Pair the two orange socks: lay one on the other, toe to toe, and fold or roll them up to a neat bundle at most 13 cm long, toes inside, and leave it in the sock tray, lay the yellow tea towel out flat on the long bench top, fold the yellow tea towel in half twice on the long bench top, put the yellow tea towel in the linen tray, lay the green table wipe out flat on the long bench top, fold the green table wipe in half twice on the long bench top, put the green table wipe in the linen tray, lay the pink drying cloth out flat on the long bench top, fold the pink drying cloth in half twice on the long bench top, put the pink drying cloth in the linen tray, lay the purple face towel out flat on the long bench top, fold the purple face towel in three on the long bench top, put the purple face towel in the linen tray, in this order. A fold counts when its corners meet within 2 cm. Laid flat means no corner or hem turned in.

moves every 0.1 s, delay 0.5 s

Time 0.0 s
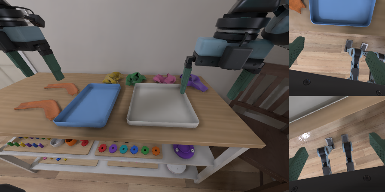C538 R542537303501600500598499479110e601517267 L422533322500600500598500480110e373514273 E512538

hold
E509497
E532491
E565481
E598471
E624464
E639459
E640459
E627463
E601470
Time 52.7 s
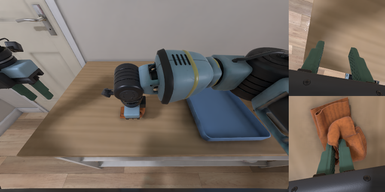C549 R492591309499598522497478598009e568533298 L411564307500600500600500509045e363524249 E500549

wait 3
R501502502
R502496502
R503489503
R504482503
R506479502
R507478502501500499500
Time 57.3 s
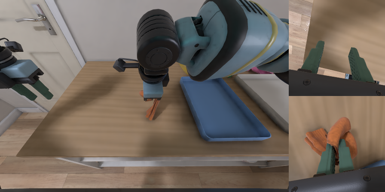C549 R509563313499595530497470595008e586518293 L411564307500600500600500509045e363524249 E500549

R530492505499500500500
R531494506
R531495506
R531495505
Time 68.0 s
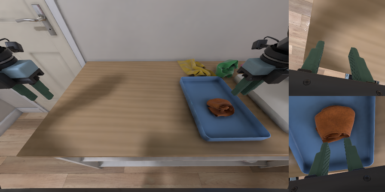C549 R589565312501600501600499501026e637530255 L411564307500600499600500509045e363524249 E500549

R498507512
R497511517
R497515520
R497519519
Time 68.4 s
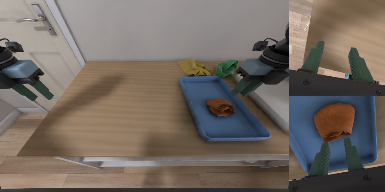C549 R589565312501600500600499499026e637530255 L411564307500600499600500509045e363524249 E500549

R498522515
R499525509
R500525505
R500520502
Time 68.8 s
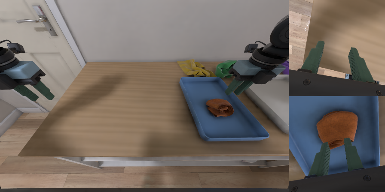C549 R587571320501600500600499500026e634531260 L411565307500600499600500509045e363524249 E500549

R500513500
R500508499e502500498
R500507497
R500506495
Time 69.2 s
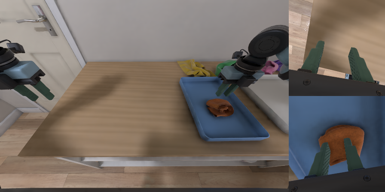C549 R587581323501600500600499500026e632534262 L411565308500600499600500509045e363524249 E500549

R500506494
R500507492
R500506492
R500505491
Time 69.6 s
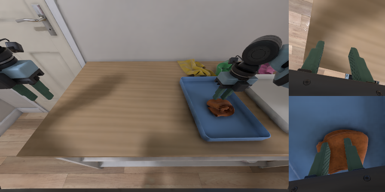C549 R587584322501600500600499500026e633534261 L411563307500600500600500509045e363524248 E500549

R500504490
R500503490
R500502490
R500502489
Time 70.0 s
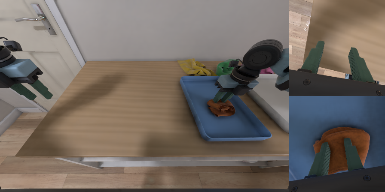C549 R587586319501600500600499500026e634535259 L411563307500600500600500509045e363524248 E500549

R500502490
R500501492
R500499495
R500492497
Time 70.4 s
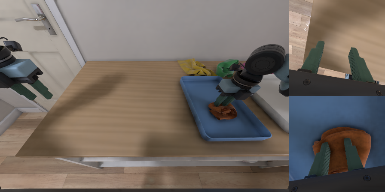C549 R587588314501600500600499499026e636536256 L411563307500600499600500509045e363524248 E500549

R500484498
R500476499e499489500
R500471499
R500468501
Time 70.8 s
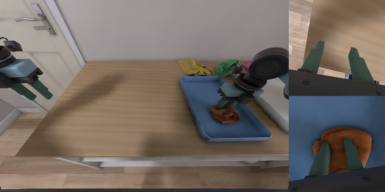C549 R587588311501600500600499500026e638536254 L411563307500600499600500509045e363524248 E500549

R501470500
R501469500
R500470499
R501477500
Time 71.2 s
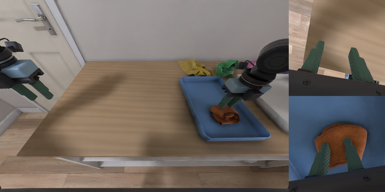C549 R587580312501600500600499500026e637534254 L411565308500600500600500509045e363524249 E500549

R501486500
R501493500
hold
hold
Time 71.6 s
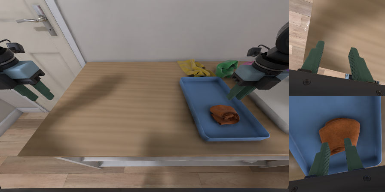C549 R587565311500600500600500500026e637530255 L411565307500600499600500509045e363524249 E500549

hold
R496505498500497500500
R492509496500494501505
R489513495500491503500
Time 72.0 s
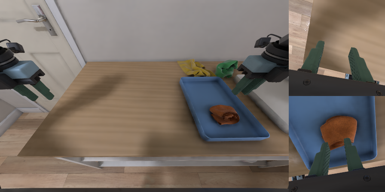C549 R588562311501600500600499500026e636529256 L411565307500600499600500509045e363524249 E500549

R488516495499489503503
R488519495499488503500
R489520496500488503503e502503498
R493520496500488504500
R495520497499488504500
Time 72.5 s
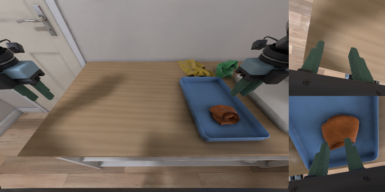C549 R585565310499600500600501506031e636530255 L411565307500600499600500509045e363524249 E500549

R498522498499493502500
R499523499
R500523499
R500522499
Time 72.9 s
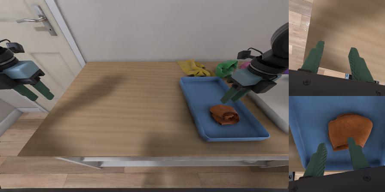C549 R581573308495600499597505523037e637532255 L411565307500600499600500509045e363524249 E500549

R500518500
R500512500500499500494
R501505501
R503502501500500500489
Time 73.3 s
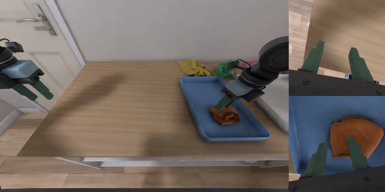C549 R580584307492600497595508531037e638536254 L411564307500600500600500509045e363524249 E500549

R503501501
R503501500500500500493
R504501500
R504502501500500500494
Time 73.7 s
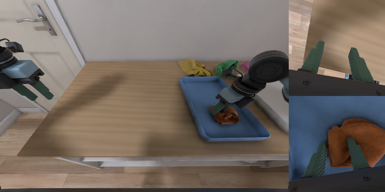C549 R580589307493600497594508532032e638537254 L411564307500600500600500509045e363524249 E500549

R504502501
R504501501500501500495
R504501501
R504501501
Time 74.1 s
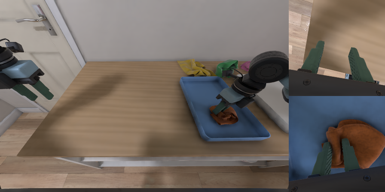C549 R581589308493600498594508532019e638537253 L411564307500600499600500509045e363524249 E500549

R504501501
R504501501
hold
hold
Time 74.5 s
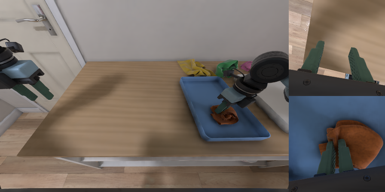C549 R583589308493600498595508532007e638538253 L411564307500600500600500509045e363524249 E500549

R501501500
hold
hold
hold
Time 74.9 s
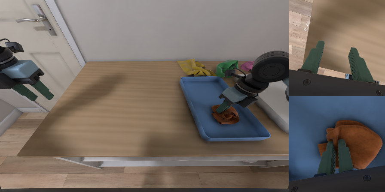C549 R584589309493600498595508532007e639538252 L411564307500600500600500509045e363524249 E500549

R501498499
R502494498
R503491497
R503489496
R503488496
R503488496
R503488496500500499500
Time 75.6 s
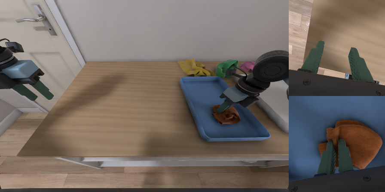C549 R585587308493600498595508532007e639537252 L411564307500600499600500509045e363524249 E500549

R504489495501500497500
R504489495502500495500
R504489495501500495500
R503491496501500496500
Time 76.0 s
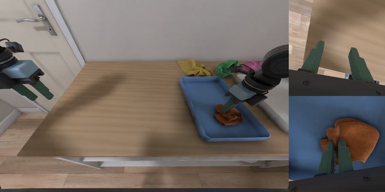C549 R586583306493600498595508531007e640536250 L411564307500600499600500509045e363524249 E500549

R502494497
R501497498500500499500
hold
hold
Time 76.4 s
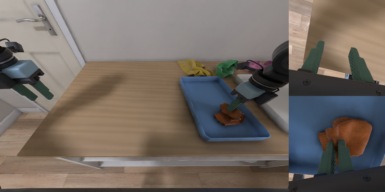C549 R588578304499600500595501532007e640535249 L411564307500600499600500509045e363524249 E500549

hold
R498501499501500498500
R496502497501501496500e499496503
R494503495502501494500
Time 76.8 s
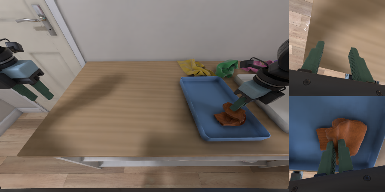C549 R588576303501600500595499532007e640534249 L411564307500600499600500509045e363524249 E500549

R493504495502501492500
R492505495502502492500
R492505496503502492500
R493506497503502491500
R493506497502502491500
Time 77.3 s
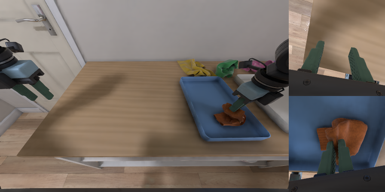C549 R587577302505600501595495531007e639533250 L411564307500600499600500509045e363524249 E500549

R493507497502501492500
R494508498502501493500
R496509498502502493500
R496509499502501494500
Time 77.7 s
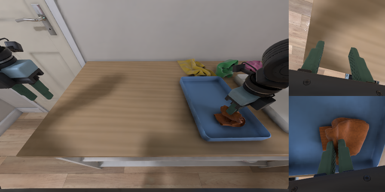C549 R583579300519598506594480528007e637532255 L411564307500600500600500509045e363524249 E500549

R496510499501501496500
R497511499
R498509500
R499506500500500500509
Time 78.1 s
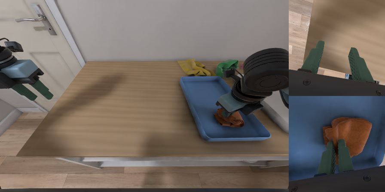C549 R581583299530595508592469525007e633533261 L411564307500600499600500509045e363524249 E500549

R499503500
hold
hold
hold
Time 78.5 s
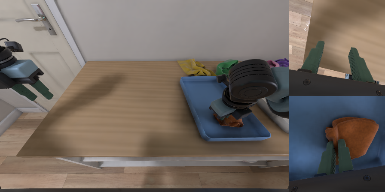C549 R579587299534594509591465524007e632534263 L411564307500600499600500509045e363524249 E500549

hold
hold
hold
hold
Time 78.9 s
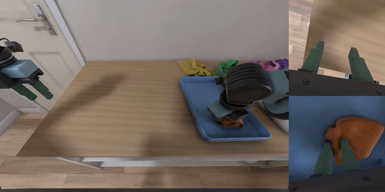C549 R579588299534594509591465523016e631535264 L411564307500600499600500509045e363524249 E500549

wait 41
R499500500500500500508
R498499500
R497498499500500500505
R497495499
R496493499e498492502
R495488500
R495482500500500500505e498486502
R496476499500501503500e500480498
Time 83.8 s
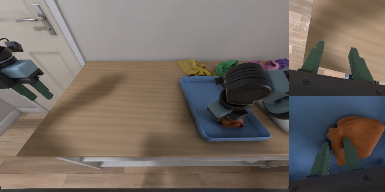C549 R578587299534594508591465523028e631535264 L411564307500600499600500509045e363524249 E500549

R497471500500504505500e502479493
R500472502499506508500
R503475504498508511507
R508477507498509512500
